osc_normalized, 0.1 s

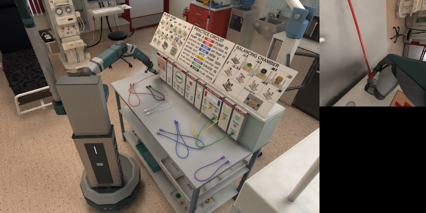R 639 -470 917, 1 -75 -66, 81 39 -44, 3, tips 20 32 108, 19 55 109, 7 45 63. Base. Camera -1135 -427 1978, 77 -3 -64, -4 -100 0

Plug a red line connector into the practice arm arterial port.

[0.013, 0.000, -0.006, 0.000, 0.000, 0.000, 1.00, 0.000, 0.000, 0.000, 0.000, 0.000, 0.000, 0.000, 0.000, 0.000, 0.000, 0.000, 0.000]
